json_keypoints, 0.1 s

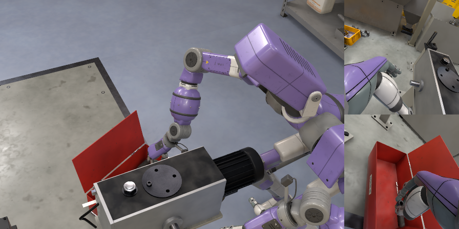R 449 -407 215, -17 -15 -97, 97 -21 -13, 7, tips 15 36 124, 24 59 125, 6 57 125, -10 43 56. L 489 177 676, 7 -74 -67, -91 -33 27, 96, tips 15 12 123, 21 -106 124, 4 -106 125, -13 -107 122. Camera 959 648 1690, -33 -62 -71, -90 43 4
{"right": {"points": [469.5, -389.1, 331.5, 436.4, -403.9, 216.4, 462.6, -409.6, 212.7], "thumb": [14.7, 35.7, 124.1], "index": [23.9, 58.8, 125.3], "middle": [5.7, 56.8, 124.9], "ring": [-9.9, 42.7, 56.1]}, "left": {"points": [480.6, 266.4, 755.5, 436.2, 158.3, 691.4, 541.3, 196.1, 660.0], "thumb": [15.0, 12.0, 123.1], "index": [21.1, -105.6, 124.2], "middle": [3.9, -106.2, 125.3], "ring": [-12.6, -106.9, 121.5]}}

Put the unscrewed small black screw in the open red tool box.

{"right": {"points": [459.0, -408.3, 280.3, 422.8, -423.6, 166.5, 441.7, -429.2, 163.0], "thumb": [15.8, 46.8, 120.7], "index": [22.7, 51.4, 122.3], "middle": [6.4, 52.1, 122.4], "ring": [-9.9, 42.8, 56.1]}, "left": {"points": [480.5, 266.3, 755.5, 436.2, 158.2, 691.3, 541.3, 196.0, 660.0]}}
